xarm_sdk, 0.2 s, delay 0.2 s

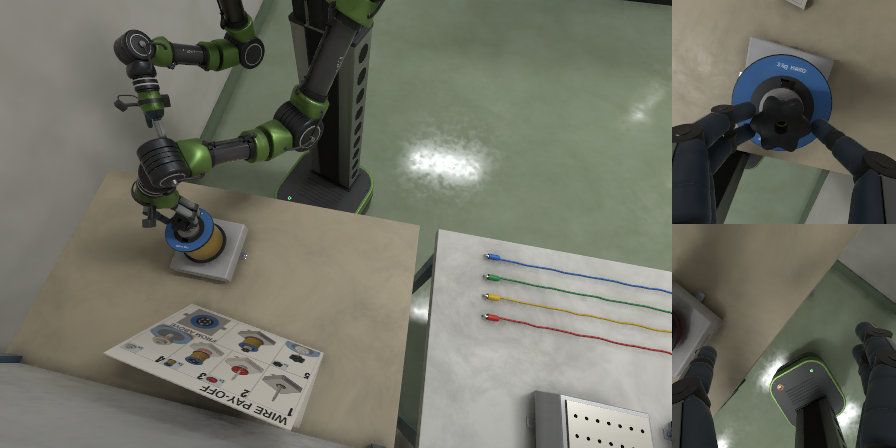R 474 -236 1065, 34 -6 -94, -45 -88 -11, 126, tips 0 -75 146, 12 74 147, -12 74 147. L 650 18 1095, 9 6 -99, 49 -87 0, 52, tips 0 34 145, 12 -34 146, -12 -34 146. Base. Camera 719 539 1836, -33 -21 -92, -52 85 -1
right.set_servo_cartesian([473.5, -236.3, 1065.1, -173.3, -19.0, -29.4])
right.set_gripper_position(850)
right.move_thumb(0.0, -74.9, 145.6)
right.move_index(11.5, 73.7, 146.7)
right.move_middle(-11.5, 73.7, 146.7)
left.set_servo_cartesian([650.5, 18.3, 1094.8, -179.7, -6.2, 29.4])
left.set_gripper_position(348)
left.move_thumb(0.0, 34.4, 145.1)
left.move_index(11.5, -34.2, 146.3)
left.move_middle(-11.5, -34.4, 146.4)
base.move(0.0, 0.0, 0.0)

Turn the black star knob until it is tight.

right.set_servo_cartesian([473.3, -236.0, 1065.4, -173.4, -19.0, -29.4])
right.move_thumb(0.0, -74.8, 145.6)
right.move_index(11.5, 73.6, 146.8)
right.move_middle(-11.5, 73.6, 146.8)
left.set_servo_cartesian([628.4, 30.5, 1096.5, -180.2, 0.1, 29.5])
left.set_gripper_position(460)
left.move_thumb(0.0, 43.2, 145.1)
left.move_index(11.5, -42.1, 146.4)
left.move_middle(-11.5, -42.9, 146.4)
base.move(-0.2, 0.0, 0.0)
